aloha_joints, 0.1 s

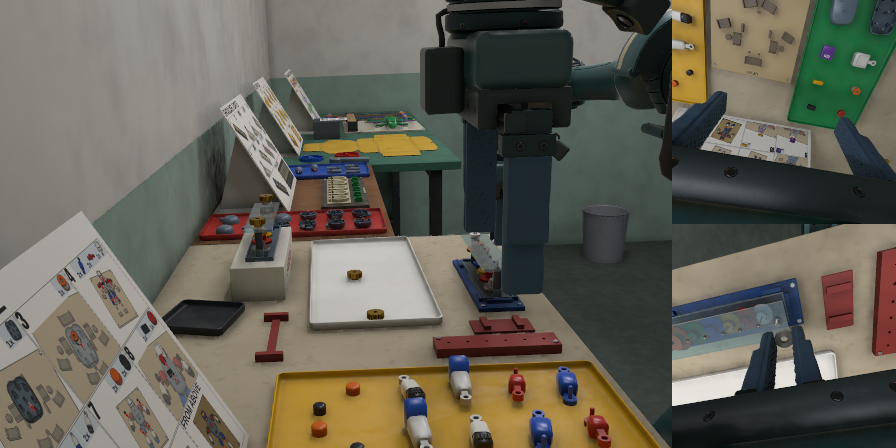R joints 60 78 -66 141 -98 91 -120, 285 -274 117, 0 0 -100, -3 100 0, 17. L joints -25 125 31 97 121 -88 23, 425 376 305, 0 0 -100, 0 100 0, 110. Torso joints 379. Base. Camera 514 790 429, 2 -97 -26, -100 -1 -4
[-0.434, 2.174, 0.545, 1.696, 2.111, -1.534, 0.407, 1.00, 1.054, 1.363, -1.152, 2.460, -1.703, 1.593, -2.098, 0.15, 0.379, 0.000, 0.000, 0.000]

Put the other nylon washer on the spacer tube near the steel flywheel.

[-0.434, 2.174, 0.545, 1.696, 2.111, -1.533, 0.407, 1.00, 1.042, 1.388, -1.156, 2.458, -1.711, 1.576, -2.121, 0.00, 0.379, 0.000, 0.000, 0.000]
